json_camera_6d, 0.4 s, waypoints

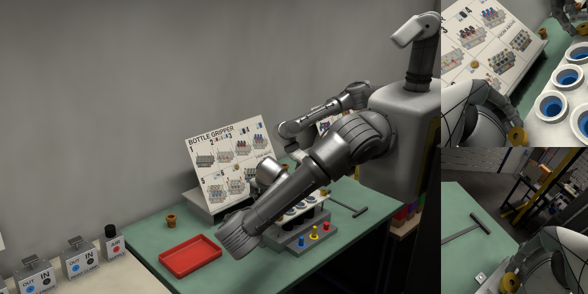R 351 145 1742, 1 91 42, 81 24 -53, 22, tips 15 31 134, 26 70 136, 6 68 134, -11 44 68. L 155 216 1590, 1 91 42, 22 41 -89, 22, tips 15 -32 134, 25 -70 135, 7 -70 135, -11 -44 68. Base. Camera 1016, -1 -91 -42
{"right": {"position": [0.351, 0.145, 1.742], "rotation": [0.580, -0.350, 0.735, 0.814, 0.237, -0.530], "gripper": 0.022, "thumb": [0.015, 0.031, 0.134], "index": [0.026, 0.070, 0.136], "middle": [0.006, 0.068, 0.134], "ring": [-0.011, 0.044, 0.068]}, "left": {"position": [0.155, 0.216, 1.590], "rotation": [0.975, -0.101, 0.199, 0.223, 0.407, -0.886], "gripper": 0.022, "thumb": [0.015, -0.032, 0.134], "index": [0.025, -0.070, 0.135], "middle": [0.007, -0.070, 0.135], "ring": [-0.011, -0.044, 0.068]}, "base": [0.000, 0.000, 0.000]}

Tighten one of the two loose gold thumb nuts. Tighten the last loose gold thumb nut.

{"right": {"position": [0.350, 0.145, 1.742], "rotation": [0.990, -0.064, 0.126, 0.142, 0.417, -0.898], "gripper": 0.006, "thumb": [0.016, 0.049, 0.129], "index": [0.025, 0.061, 0.133], "middle": [0.006, 0.063, 0.132], "ring": [-0.011, 0.045, 0.063]}, "left": {"position": [0.155, 0.216, 1.591], "rotation": [0.853, 0.213, -0.476, -0.521, 0.366, -0.771], "gripper": 0.007, "thumb": [0.016, -0.048, 0.130], "index": [0.024, -0.063, 0.133], "middle": [0.007, -0.062, 0.132], "ring": [-0.011, -0.045, 0.063]}, "base": [0.000, 0.000, 0.000]}
